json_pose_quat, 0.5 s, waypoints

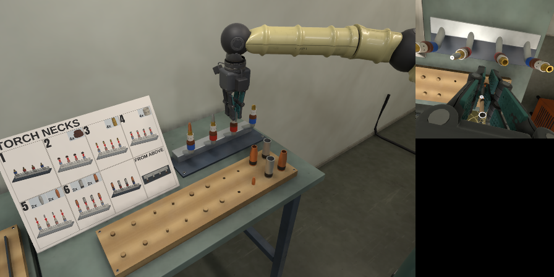R 792 -11 165, -1 1 -100, -3 -100 -1, 10. Camera 108 443 643, 72 -38 -58, -48 -88 -2
{"arm": {"position": [0.792, -0.011, 0.165], "rotation": [0.003, -1.000, 0.017, 0.004], "gripper": 0.010}}

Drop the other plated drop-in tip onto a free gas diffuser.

{"arm": {"position": [0.847, -0.041, 0.171], "rotation": [0.002, -1.000, 0.017, -0.001], "gripper": 0.000}}
